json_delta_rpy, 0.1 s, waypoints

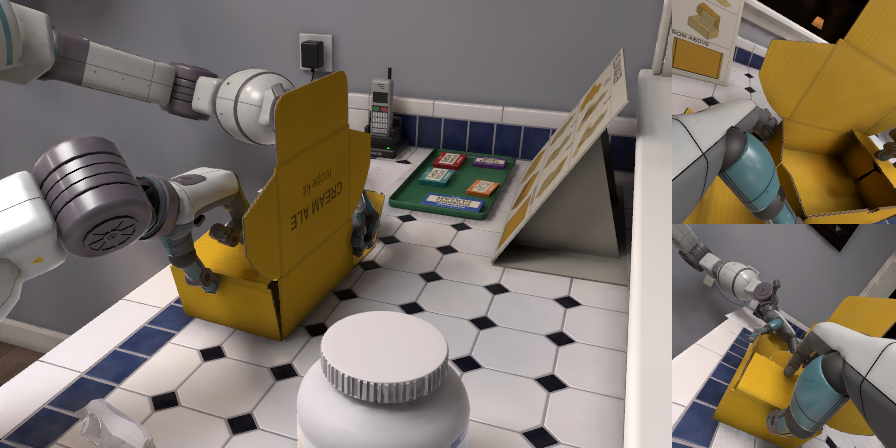R 709 31 102, 3 43 -90, 7 90 43, 37, tips 21 19 153, 21 97 154, 9 55 93. L 715 240 52, -1 -83 -56, -100 -5 8, 119, tips 21 22 146, 29 -137 149, 6 -135 151. Base. Camera 1149 -580 474, -39 82 -41, 90 43 0

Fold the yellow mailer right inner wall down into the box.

{"right": {"position": {"x": -0.1, "y": 12.2, "z": -2.7}, "rotation": {"roll": -3.7, "pitch": 0.4, "yaw": -0.7}, "grip": 0.29, "thumb": {"thumb_x": 0.2, "thumb_y": 1.2, "thumb_z": 0.0}, "index": {"index_x": -0.1, "index_y": 0.0, "index_z": 0.1}, "middle": {"middle_x": -0.5, "middle_y": 0.0, "middle_z": 0.2}}, "left": {"position": {"x": -0.1, "y": -1.2, "z": -1.6}, "rotation": {"roll": -0.1, "pitch": 0.1, "yaw": -0.1}, "thumb": {"thumb_x": -1.3, "thumb_y": -3.4, "thumb_z": 0.9}, "index": {"index_x": -1.2, "index_y": 6.3, "index_z": 1.8}, "middle": {"middle_x": 0.0, "middle_y": 1.8, "middle_z": -0.1}}, "base": {"forward": 1.1, "left": 0.2, "turn_left": 0.0}}
